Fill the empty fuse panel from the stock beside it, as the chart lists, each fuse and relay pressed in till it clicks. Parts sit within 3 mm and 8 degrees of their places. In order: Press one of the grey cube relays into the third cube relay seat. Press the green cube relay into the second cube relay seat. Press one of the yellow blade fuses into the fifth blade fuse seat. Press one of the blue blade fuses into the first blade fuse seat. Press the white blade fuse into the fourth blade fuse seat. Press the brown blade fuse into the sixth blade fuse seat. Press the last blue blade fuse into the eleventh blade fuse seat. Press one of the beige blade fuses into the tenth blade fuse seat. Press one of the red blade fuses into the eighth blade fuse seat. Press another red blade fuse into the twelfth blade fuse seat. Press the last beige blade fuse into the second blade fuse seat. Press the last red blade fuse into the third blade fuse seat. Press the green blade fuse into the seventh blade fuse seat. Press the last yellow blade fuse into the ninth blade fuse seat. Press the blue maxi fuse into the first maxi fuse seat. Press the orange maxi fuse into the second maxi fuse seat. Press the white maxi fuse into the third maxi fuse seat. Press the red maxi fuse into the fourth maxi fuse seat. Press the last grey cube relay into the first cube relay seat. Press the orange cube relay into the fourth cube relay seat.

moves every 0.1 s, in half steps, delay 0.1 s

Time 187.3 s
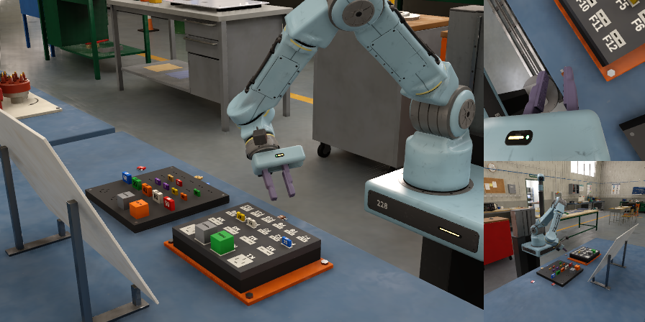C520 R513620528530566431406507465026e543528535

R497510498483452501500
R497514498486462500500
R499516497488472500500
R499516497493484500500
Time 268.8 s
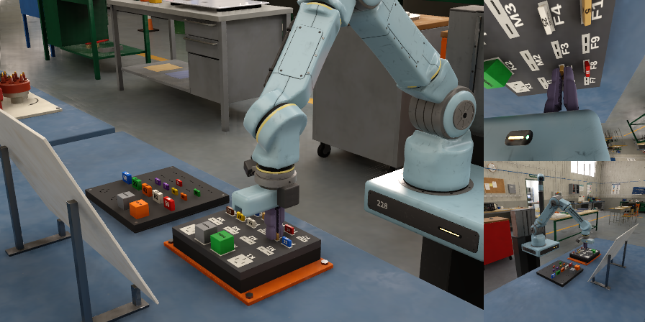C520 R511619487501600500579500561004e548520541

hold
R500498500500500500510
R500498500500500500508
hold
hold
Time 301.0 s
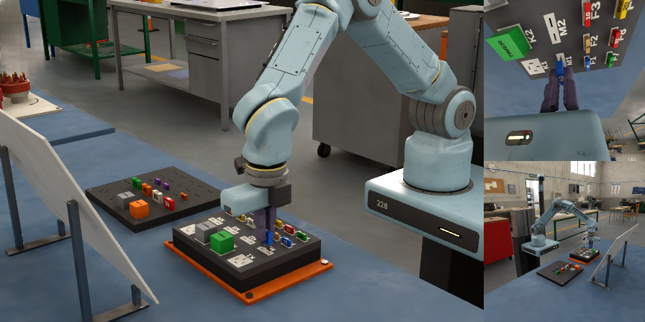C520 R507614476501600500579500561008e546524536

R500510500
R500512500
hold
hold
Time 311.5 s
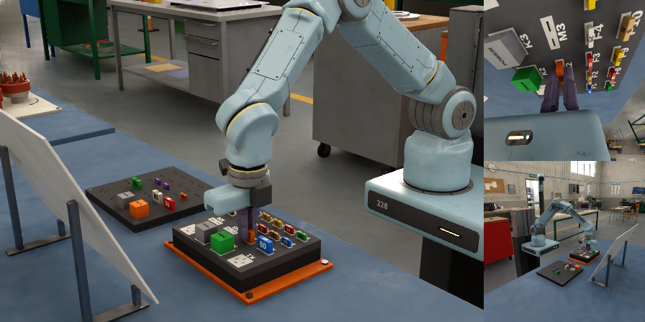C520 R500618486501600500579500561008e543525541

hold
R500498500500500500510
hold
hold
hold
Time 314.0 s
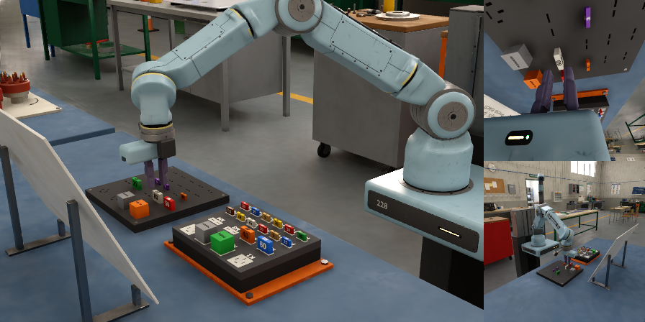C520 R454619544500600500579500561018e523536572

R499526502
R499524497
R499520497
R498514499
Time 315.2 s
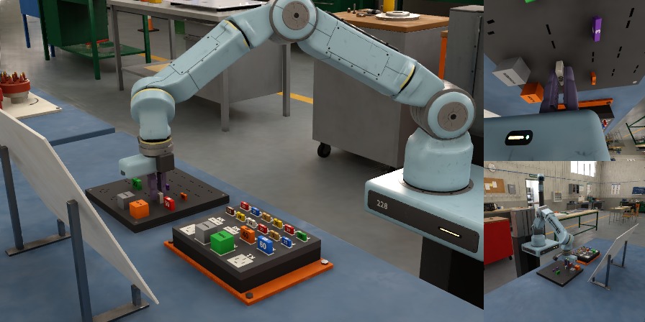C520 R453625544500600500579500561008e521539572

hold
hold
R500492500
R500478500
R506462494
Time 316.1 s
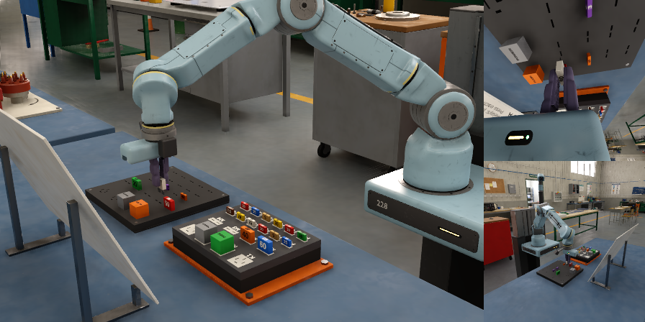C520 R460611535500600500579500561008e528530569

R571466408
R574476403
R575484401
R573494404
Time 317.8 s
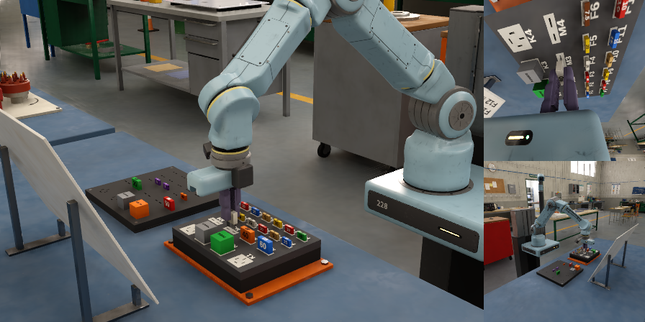C520 R493613495501600500579500561008e540523548

R500506500
R500508500
R500510500
R500512500
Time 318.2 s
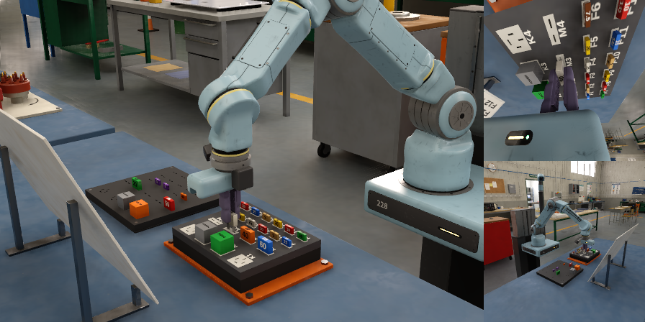C520 R493615495501600500579500561008e540524548

R500508500
hold
hold
R500512500
R501520498
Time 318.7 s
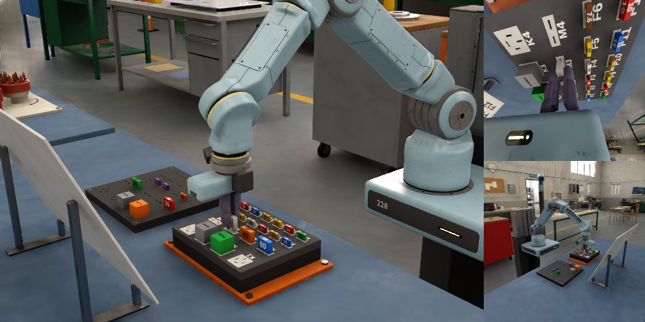C520 R493616495500600500579500561008e540524547

R500526500
R500528500
R500526500
R500518500
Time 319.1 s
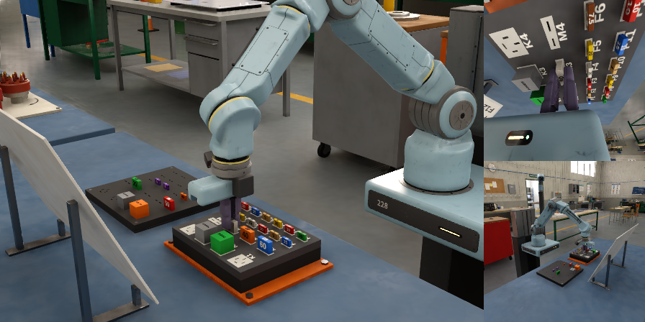C520 R493618495500600500579500561008e539525547

R500510500
R500502500
R500500500
hold
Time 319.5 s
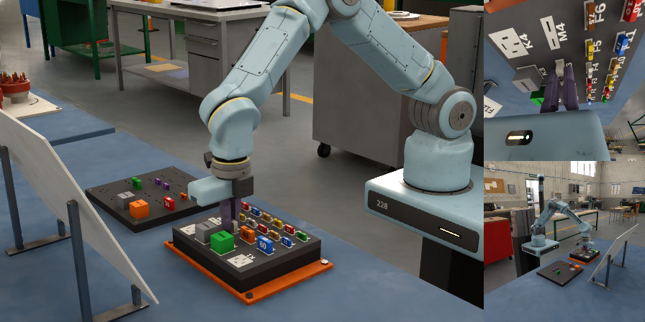C520 R493618495501600500579500561008e539525547

hold
R500500500500500500510
hold
hold
hold
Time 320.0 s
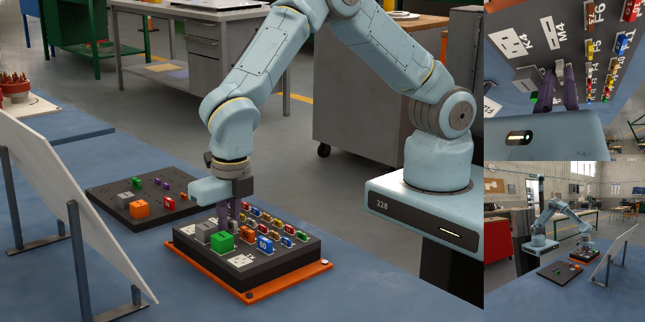C520 R493618495501600500579499561018e539525547

R500490500
R500474500
R494464510
R481464526
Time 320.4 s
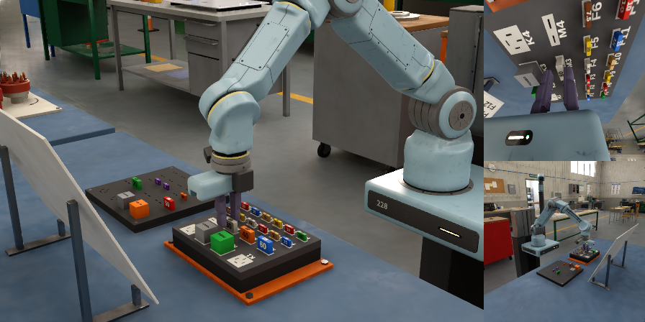C520 R492612497500600500579500561018e540523548

R463474547
R446486570
R433496586
R429504592
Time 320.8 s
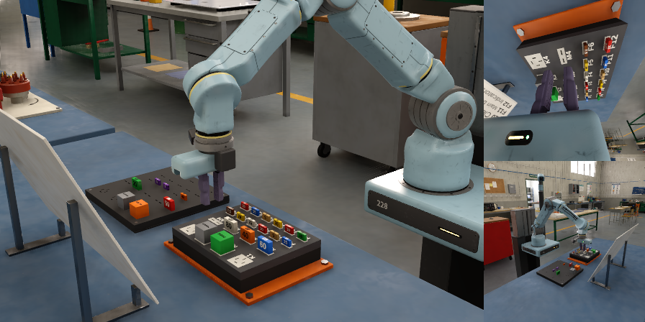C520 R479609512500600500579500561018e537523556

R431512589
R432518587
R438524582
R451528566
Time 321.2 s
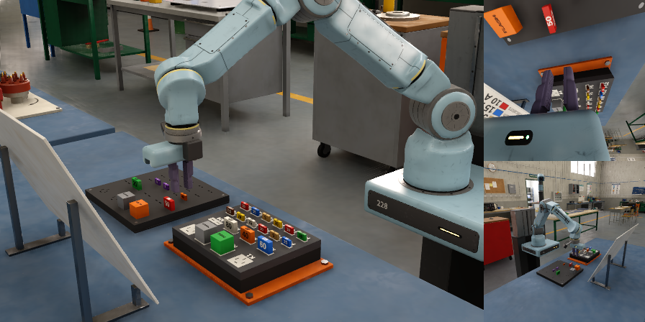C520 R465614530501600500579500561018e530528565

R465528547
R478526527
R491524511
R498524503
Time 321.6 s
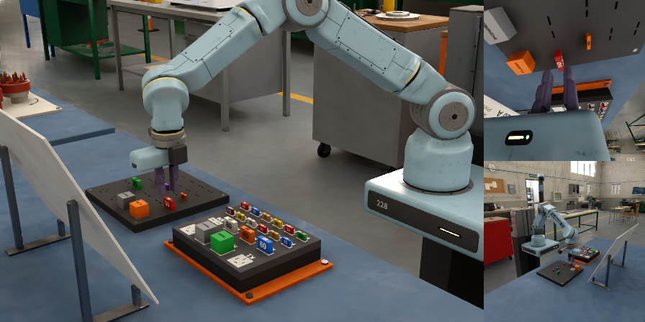C520 R461619535501600500579500561018e526532568

R500526500
R501526498
R498520499
R497512498
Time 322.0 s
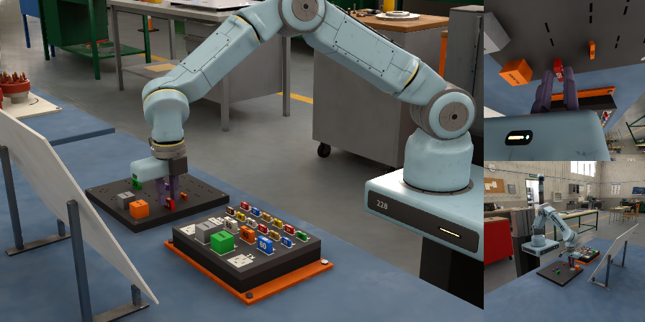C520 R461624535501600500579500561018e524535568

R497508498
hold
hold
hold
R500500500500500500482
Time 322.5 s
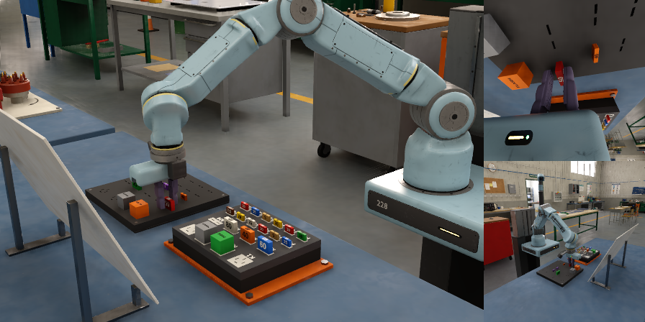C520 R460625535500600500579500561018e524535568

hold
hold
hold
hold
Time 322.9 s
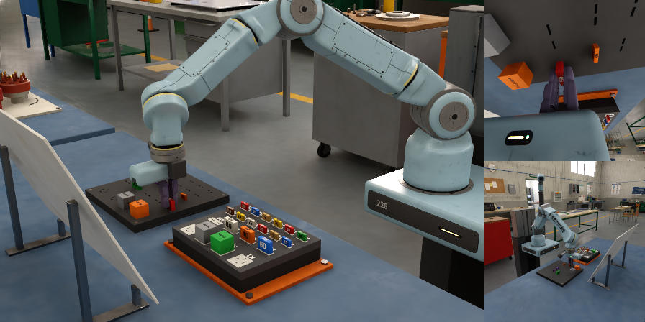C520 R460625535500600500579500561008e524535568

R502500501
R502492501
R502476501
R507462493
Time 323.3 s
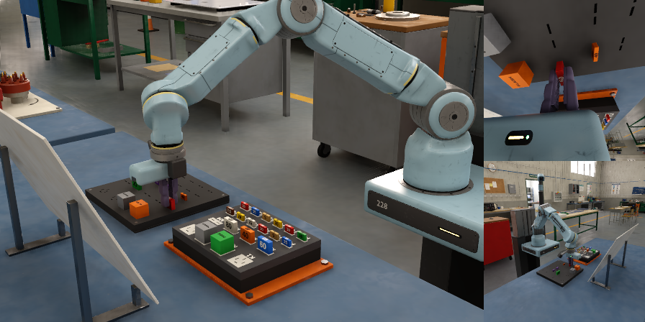C520 R460623535500600500579500561008e524534568

R518456479
R536454454
R556456427
R569462411
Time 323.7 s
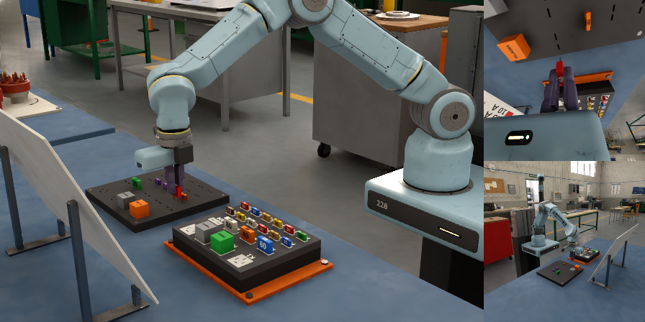C520 R468613525500600500579500561008e531527564

R570474409
R562490421
R551504435
R536512454
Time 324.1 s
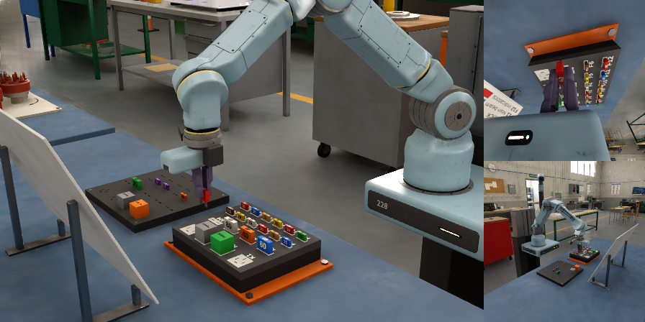C520 R483611507500600500579500561008e537523555

R523516472
R509514489
R502510497
hold
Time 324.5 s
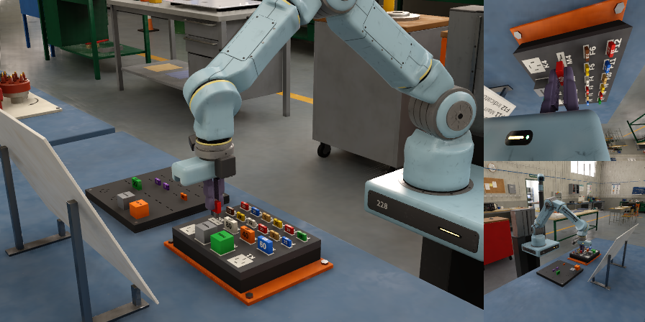C520 R485613505501600500579500561008e538523553

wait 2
R500502500
R500506500
R502508501
R500508500
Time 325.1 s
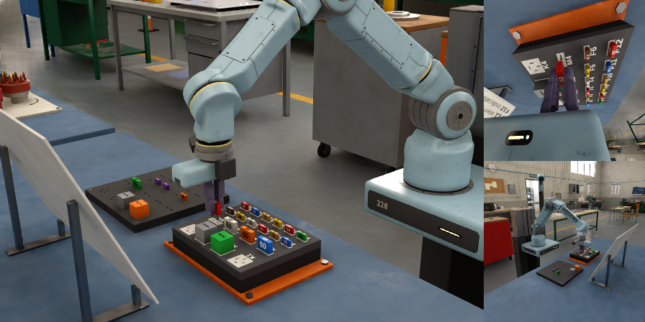C520 R485614505501600500579500561008e537524553

R500510500
R500512500
hold
hold
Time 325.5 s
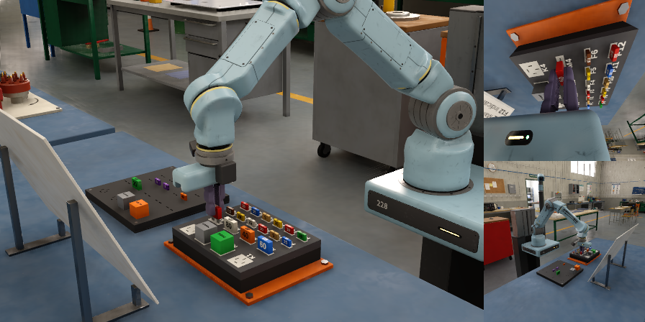C520 R485616505500600500579500561008e537524553

hold
R500512500
R500520500
R500524500
R500526500
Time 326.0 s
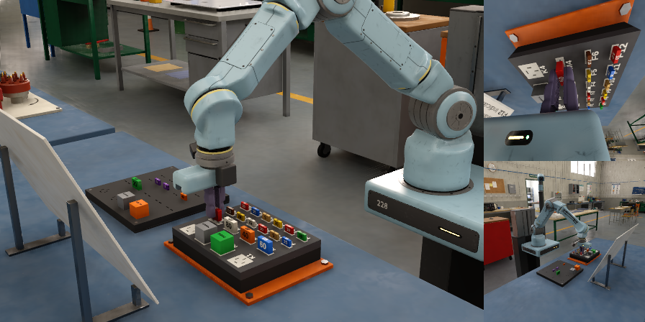C520 R485617505500600500579500561008e536525552

R500526500
R500516500
R500508500
R500500500
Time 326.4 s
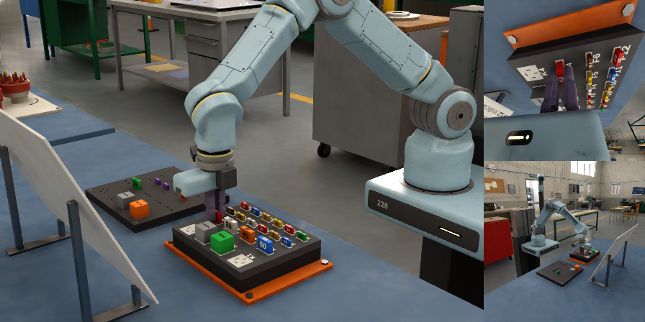C520 R485618505500600500579500561008e536525552

R500498500
hold
hold
R500498500498500499527
hold
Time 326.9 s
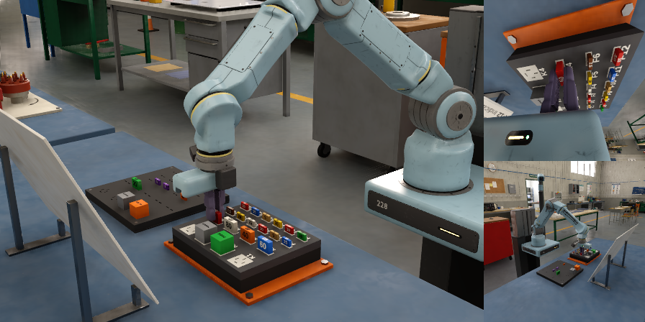C520 R485618505501600500579500561009e536525552

hold
hold
hold
hold
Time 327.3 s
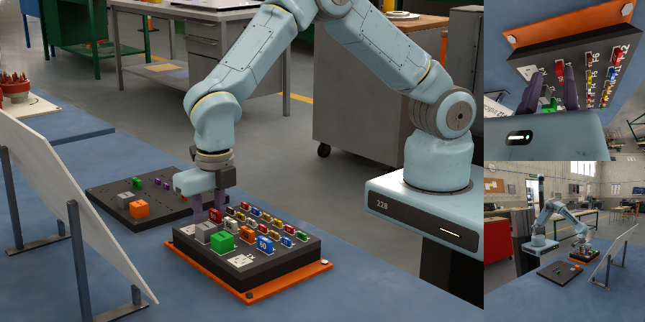C520 R485618505501600499579500561035e536525553

R500492500
R500474500
R489464510
R473464523
R448472545
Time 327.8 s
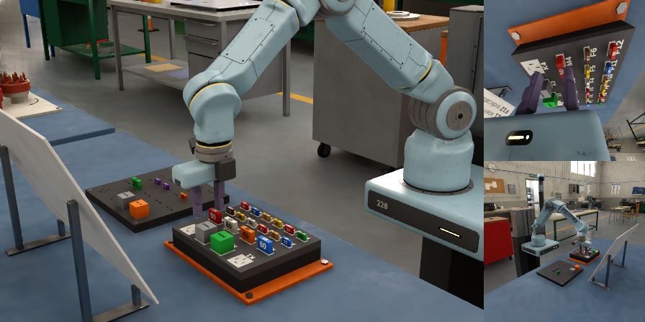C520 R483611507501600499579500561035e537523555

R422484562
R407494576502500501500
R406504577
R406510577
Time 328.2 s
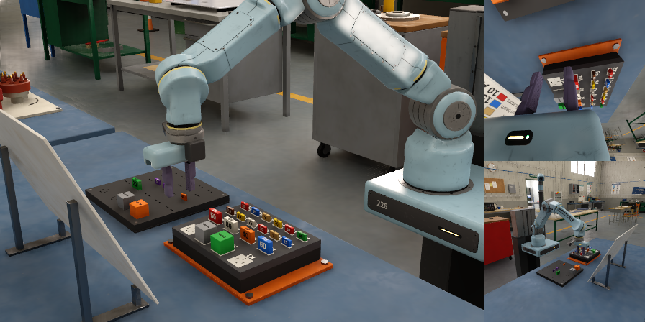C520 R466609519500600500579500561035e529530561

R402516580
R411522573
R429526559
R451528540
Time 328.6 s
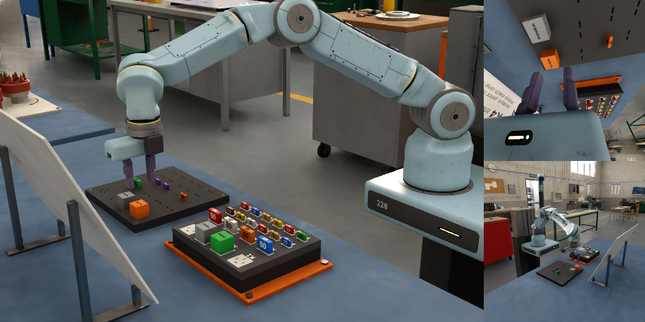C520 R445613536501600499579500561035e519545566

R469526526
R486524510
R496526502
R498530499
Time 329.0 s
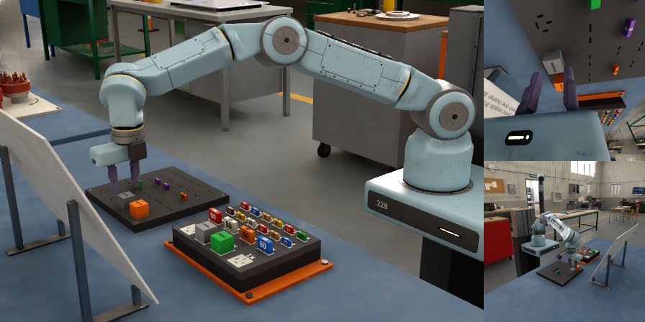C520 R440619540500600499579500561035e515551567

R501530498
R499522497
R498514499
R497506498
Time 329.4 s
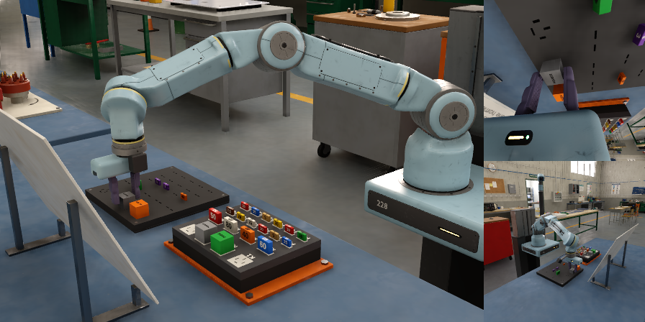C520 R440624540500600499579500561035e514553566

R498502499
hold
hold
hold
R500500500500500500465
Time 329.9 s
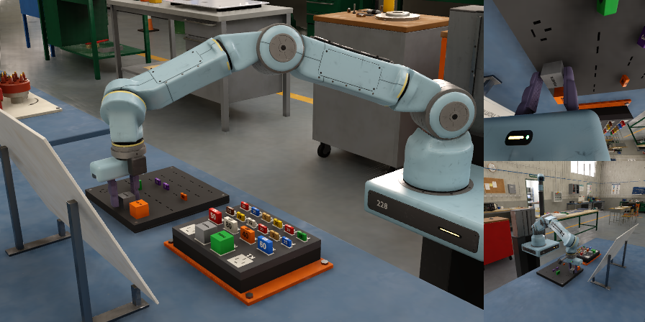C520 R440624539500600499579500561035e514554566

hold
hold
hold
hold
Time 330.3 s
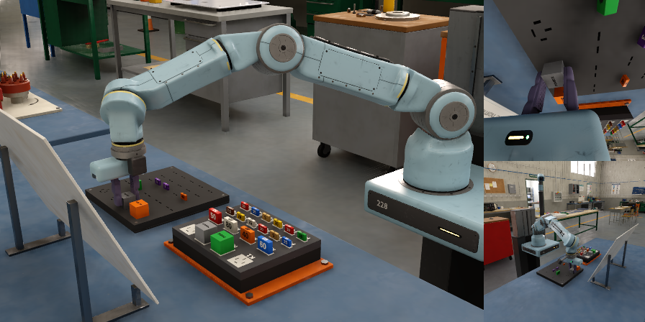C520 R440624539500600499579500561027e514554566

hold
R500492500
R500478500
R504460498
R507444493
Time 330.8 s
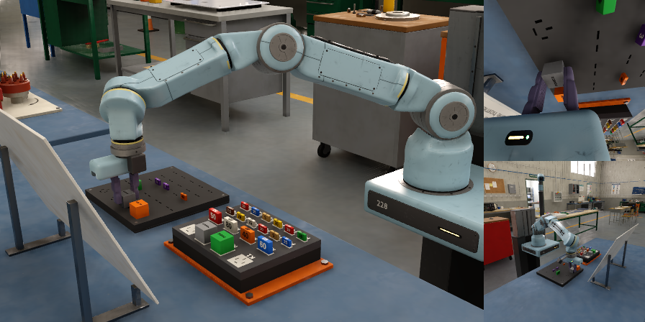C520 R440620539500600499579500561027e515552566

R520428477
R536414454
R555414433
R563430419
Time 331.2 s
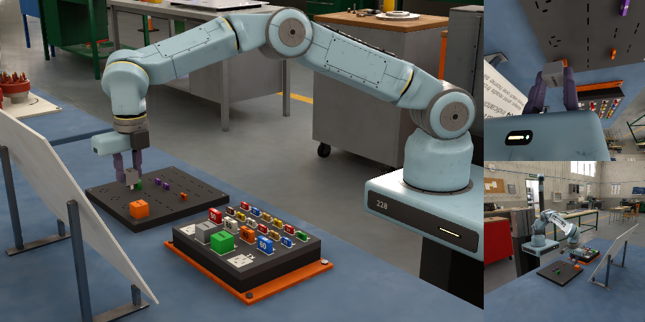C520 R446605532500600499579501561027e522540562

R571446410
R575460408
R576470406
R578478403
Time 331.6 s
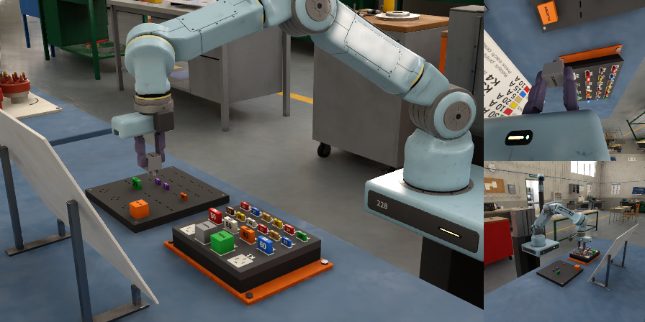C520 R464593511500600500579500561027e532529554

R578490403
R581498400e532484461
R578510403
R577522405
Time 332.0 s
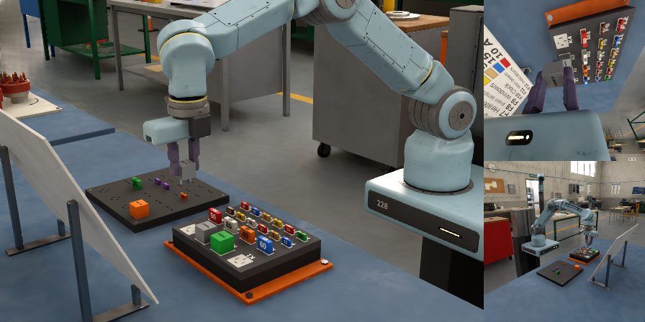C520 R482593490500600500579500561027e540525545

R572538409
R563554419
R549562439
R532564461
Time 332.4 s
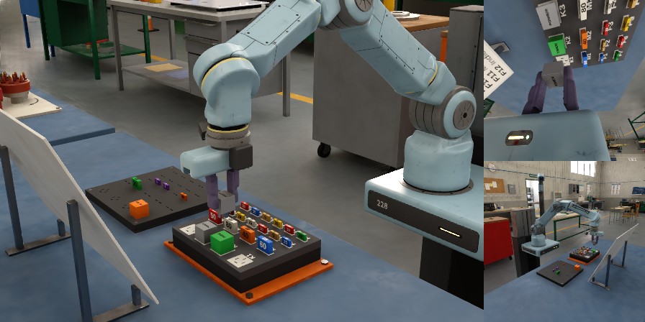C520 R496602474501600500579499561027e543529534

R517554480
R508540491
R504522498
R500510500
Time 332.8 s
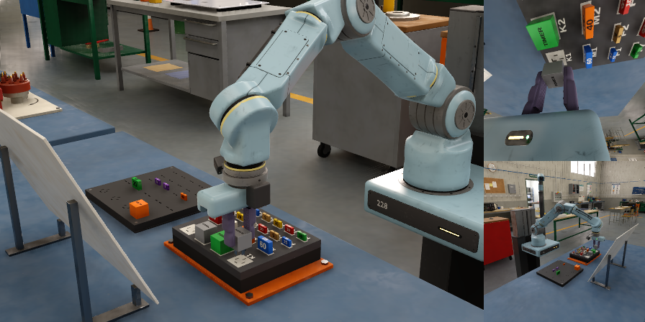C520 R499612470501600500579499561027e542532532

hold
hold
R499500502
hold
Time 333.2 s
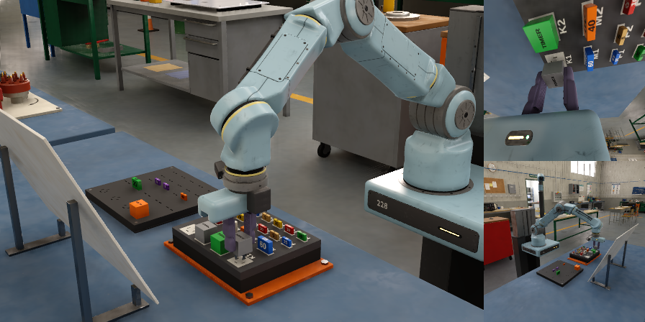C520 R499613470501600500579500561027e542532532

R500500500
R500502500
R500504500
R499508502
R500508500
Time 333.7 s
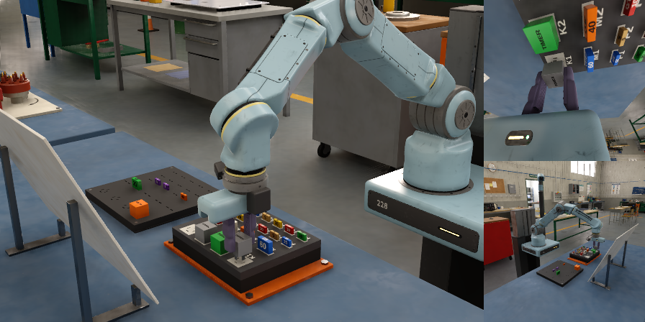C520 R499614470501600500579500561027e542532531

R500508500
R500510500
R500510500
hold
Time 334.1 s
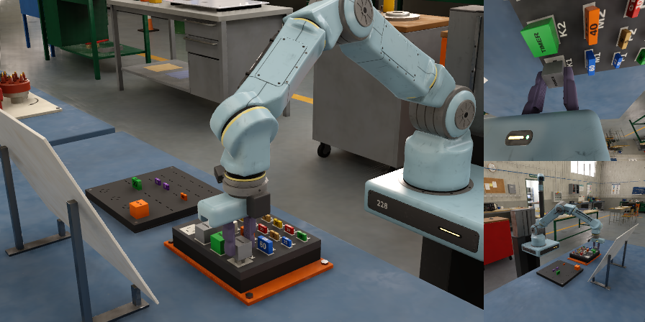C520 R499615470500600500579500561027e542533531

hold
R500514500
R500524500
R500530500
